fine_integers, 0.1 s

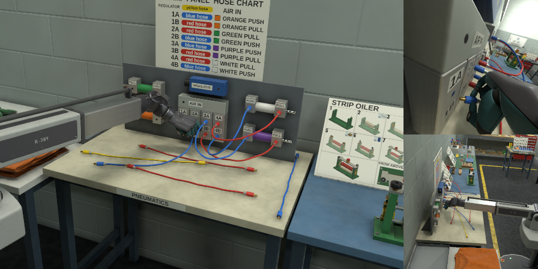R 906 -150 60, 42 -7 -90, 21 -96 17, 0, tips 11 38 104, 19 58 102, 7 33 70, -8 29 64, -17 31 56. Base. Camera -456 -975 719, 80 46 -38, 51 -86 4
90583,-15017,6037,29248,3635,6384,0,1082,3824,10365,1944,5834,10240,716,3274,6999,-783,2873,6391,-1683,3106,5588,0,0,0

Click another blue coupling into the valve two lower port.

90229,-14954,5834,29304,3248,6247,0,2165,6228,8294,2467,3620,8413,716,3284,6996,-854,2814,6247,-1624,3102,5672,-5,-3,-4
